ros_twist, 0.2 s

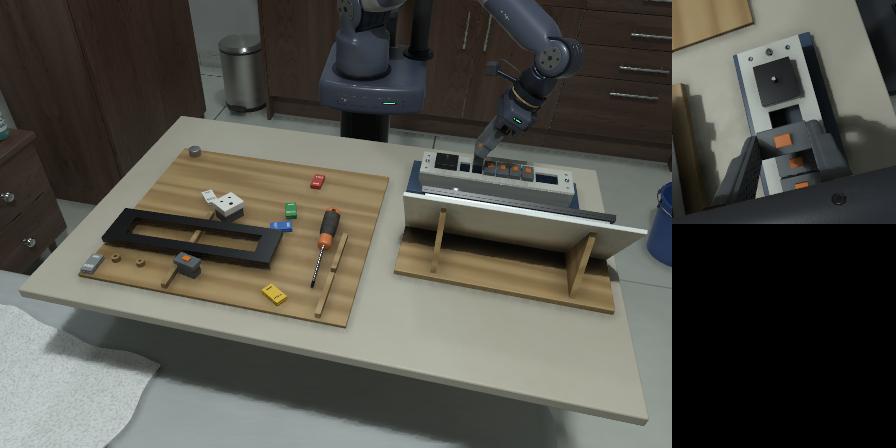R 477 298 111, -4 -45 -89, -99 10 -1, 43. Base. Camera 1483 125 715, -76 -10 -64, -14 99 0

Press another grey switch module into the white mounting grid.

twist: {linear: {x: -0.005, y: 0.017, z: -0.035}, angular: {x: 0.01, y: 0.01, z: -0.04}}
gripper: {position: 0.033}
cmd_vel: {linear: {x: 0.000, y: 0.000}, angular: {z: 0.00}}
